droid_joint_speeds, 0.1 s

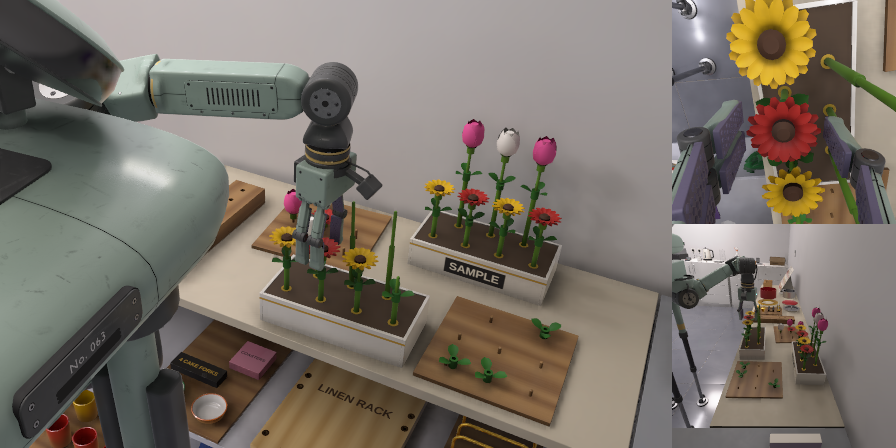R joints -45 112 71 120 61 94 21, 572 -136 163, -1 0 -100, 98 -20 -1, 63. Torso joints 602. Base. Camera -278 -447 799, 79 27 -55, 35 -94 4

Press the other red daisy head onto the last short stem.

[0.00, 0.03, -0.05, -0.05, -0.05, 0.05, 0.02, 0.47, 0.000, 0.000, 0.000, 0.00]
